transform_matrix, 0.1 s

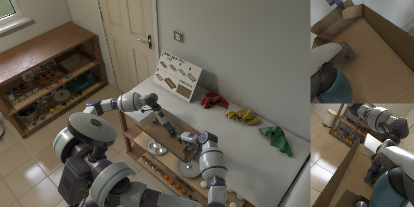R 634 -184 893, 0 20 -98, 0 98 20, 26, tips 24 26 133, 25 91 135, 8 54 93. L 694 78 797, 1 -1 -100, 1 100 -1, 119, tips 21 45 130, 30 -159 130, 6 -161 131. Base. Camera -144 -809 2293, 47 53 -71, 71 -70 -6
right matrix: -1.000 0.000 0.001 0.634 0.000 0.980 0.200 -0.184 -0.001 0.200 -0.980 0.893; gripper: 0.026; thumb: 0.024 0.026 0.133; index: 0.025 0.091 0.135; middle: 0.008 0.054 0.093
left matrix: -1.000 0.005 0.009 0.694 0.005 1.000 -0.015 0.078 -0.009 -0.015 -1.000 0.797; gripper: 0.119; thumb: 0.021 0.045 0.130; index: 0.030 -0.159 0.130; middle: 0.006 -0.161 0.131
base: 0.000 0.000 0.000

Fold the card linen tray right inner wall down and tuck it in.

right matrix: -1.000 -0.007 -0.008 0.640 -0.008 0.981 0.195 -0.192 0.006 0.195 -0.981 0.892; gripper: 0.027; index: 0.024 0.091 0.135
left matrix: -1.000 0.020 -0.006 0.692 0.020 1.000 0.021 0.079 0.006 0.021 -1.000 0.781; thumb: 0.022 0.041 0.133; middle: 0.009 -0.151 0.138
